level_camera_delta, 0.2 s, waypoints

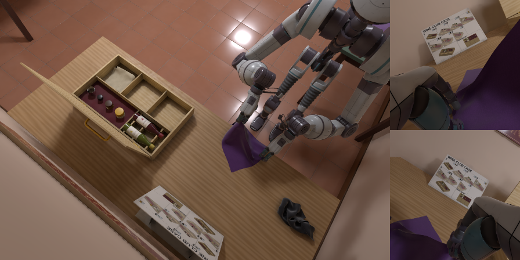R 355 1202 588, -8 98 -18, -58 -19 -79, 0, tips 20 49 153, 30 57 153, 6 63 154. L 503 1351 458, -26 96 -11, 58 24 78, 20, tips 21 -38 153, 30 -78 154, 6 -78 154. Base. Camera 2197, 7 91 40, 100 -8 0

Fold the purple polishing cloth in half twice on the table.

R511501507498501502500t503511496i500495498m500497499 L511503503500500500506t499505501i500500500m500500500 B500500500
